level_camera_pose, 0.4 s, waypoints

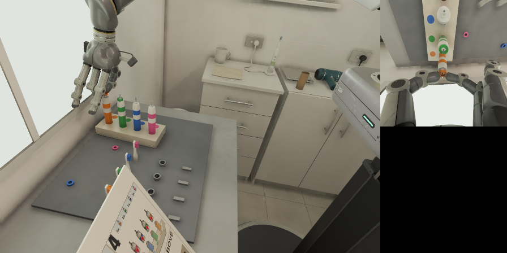R -256 357 655, -14 99 1, -26 -3 -96, 11, tips 0 -20 158, 30 106 172, 0 14 160, -30 100 174. Base. Camera 523, 6 58 81, 100 -10 0
R436589414486599501474497404011t500500500i500500500m500500500r500500500 B500500500

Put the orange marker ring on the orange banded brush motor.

R436591414486599501474497404000t500503499i500505496m500495498
